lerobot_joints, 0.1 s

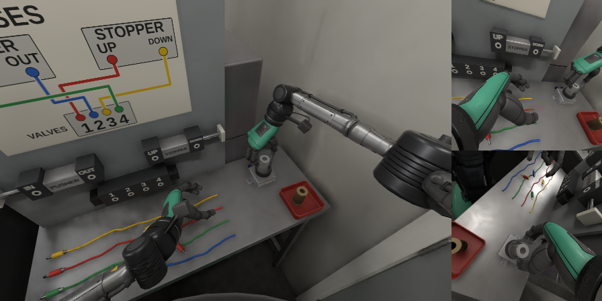R joints 64 23 -70 52 87 -81 -88, 532 -148 118, 9 -25 -97, -35 90 -26, 46, tips 15 17 124, 24 78 125, 7 76 125, -10 43 56, -22 42 51. L joints -5 43 -49 131 -27 -55 124, 356 47 151, 40 -65 -65, -85 -52 -1, 62, tips 15 -8 124, 24 -85 125, 6 -85 126, -10 -40 66, -22 -39 60. Torso joints 461. Base. Head -2 47. Camera 79 -3 640, 68 -2 -73, -3 -100 0
{"right_j1.pos": 63.6, "right_j2.pos": 22.8, "right_j3.pos": -69.8, "right_j4.pos": 51.9, "right_j5.pos": 87.5, "right_j6.pos": -81.2, "right_j7.pos": -88.0, "right_grip.pos": 48, "right_thumb_x.pos": 15.4, "right_thumb_y.pos": 16.6, "right_thumb_z.pos": 124.1, "right_index_x.pos": 24.2, "right_index_y.pos": 78.2, "right_index_z.pos": 125.5, "right_middle_x.pos": 6.8, "right_middle_y.pos": 76.4, "right_middle_z.pos": 125.1, "right_ring_x.pos": -9.8, "right_ring_y.pos": 43.0, "right_ring_z.pos": 56.1, "right_little_x.pos": -22.1, "right_little_y.pos": 42.1, "right_little_z.pos": 50.7, "left_j1.pos": -5.1, "left_j2.pos": 43.4, "left_j3.pos": -48.9, "left_j4.pos": 131.2, "left_j5.pos": -26.6, "left_j6.pos": -55.3, "left_j7.pos": 124.2, "left_grip.pos": 65, "left_thumb_x.pos": 14.7, "left_thumb_y.pos": -8.1, "left_thumb_z.pos": 124.3, "left_index_x.pos": 24.2, "left_index_y.pos": -85.4, "left_index_z.pos": 125.5, "left_middle_x.pos": 6.0, "left_middle_y.pos": -85.4, "left_middle_z.pos": 125.6, "left_ring_x.pos": -9.7, "left_ring_y.pos": -40.2, "left_ring_z.pos": 65.9, "left_little_x.pos": -21.6, "left_little_y.pos": -38.9, "left_little_z.pos": 59.6, "t1.pos": 460.9, "forward.pos": 0.0, "left.pos": 0.0, "turn_left.pos": 0.0, "pan.pos": -1.9, "tilt.pos": 46.9}

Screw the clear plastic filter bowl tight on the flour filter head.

{"right_j1.pos": 61.8, "right_j2.pos": 28.3, "right_j3.pos": -70.8, "right_j4.pos": 62.0, "right_j5.pos": 82.1, "right_j6.pos": -71.0, "right_j7.pos": -55.1, "right_grip.pos": 32, "right_thumb_x.pos": 18.0, "right_thumb_y.pos": 45.8, "right_thumb_z.pos": 117.1, "right_index_x.pos": 22.0, "right_index_y.pos": 60.5, "right_index_z.pos": 122.4, "right_middle_x.pos": 6.5, "right_middle_y.pos": 61.7, "right_middle_z.pos": 120.9, "right_ring_x.pos": -10.0, "right_ring_y.pos": 42.4, "right_ring_z.pos": 55.8, "right_little_x.pos": -21.8, "right_little_y.pos": 42.1, "right_little_z.pos": 50.7, "left_j1.pos": -5.0, "left_j2.pos": 43.3, "left_j3.pos": -49.0, "left_j4.pos": 130.9, "left_j5.pos": -26.6, "left_j6.pos": -55.2, "left_j7.pos": 124.2, "left_grip.pos": 65, "left_thumb_x.pos": 14.8, "left_thumb_y.pos": -7.7, "left_thumb_z.pos": 124.3, "left_index_x.pos": 24.1, "left_index_y.pos": -85.6, "left_index_z.pos": 125.5, "left_middle_x.pos": 5.9, "left_middle_y.pos": -85.1, "left_middle_z.pos": 125.7, "left_ring_x.pos": -9.7, "left_ring_y.pos": -40.3, "left_ring_z.pos": 65.9, "left_little_x.pos": -21.5, "left_little_y.pos": -38.9, "left_little_z.pos": 59.7, "t1.pos": 461.9, "forward.pos": 0.0, "left.pos": 0.1, "turn_left.pos": 0.0, "pan.pos": -2.0, "tilt.pos": 46.9}
